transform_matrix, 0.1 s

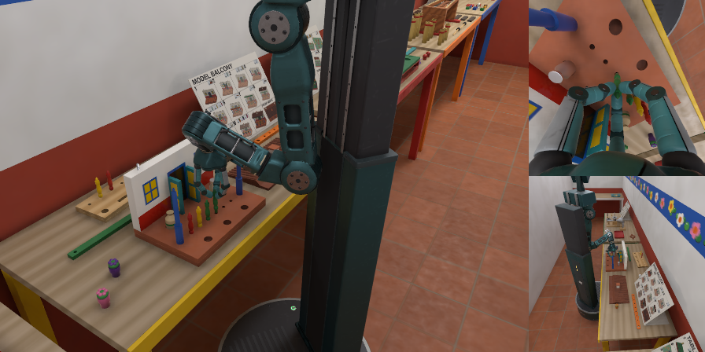R 196 -167 100, -1 1 -100, 54 84 0, 7, tips 0 -11 152, 11 6 152, -11 6 152. Base. Camera 424 821 774, -30 -79 -53, -94 35 0
matrix: -0.839 0.544 -0.012 0.196 0.544 0.839 0.005 -0.167 0.013 -0.002 -1.000 0.100; gripper: 0.007; thumb: 0.000 -0.011 0.152; index: 0.011 0.006 0.152; middle: -0.011 0.006 0.152
base: 0.000 0.000 0.000

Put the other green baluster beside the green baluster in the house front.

matrix: -0.839 0.544 -0.012 0.196 0.544 0.839 0.005 -0.166 0.013 -0.002 -1.000 0.099; gripper: 0.000; thumb: 0.000 -0.001 0.147; index: -0.001 0.000 0.145; middle: 0.003 -0.001 0.143
